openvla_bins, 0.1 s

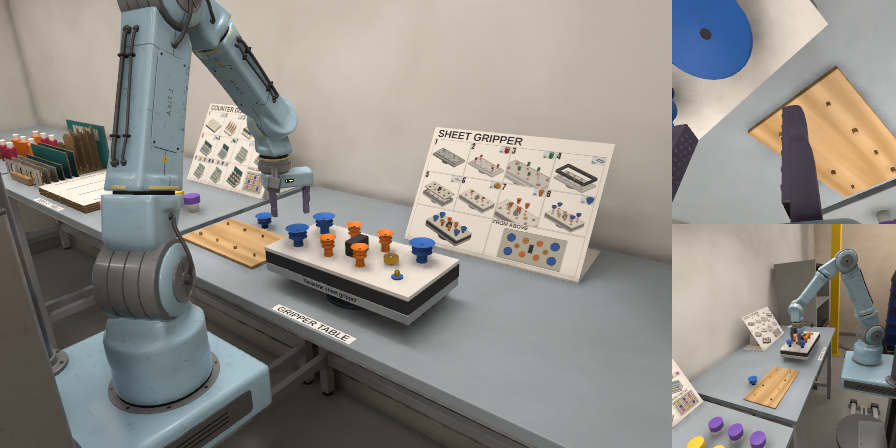R -126 -29 1081, 1 93 37, -95 12 -29, 58. Base. Camera 1370, -4 -93 -37

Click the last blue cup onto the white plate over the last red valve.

122 126 146 129 136 130 206 128 128 128
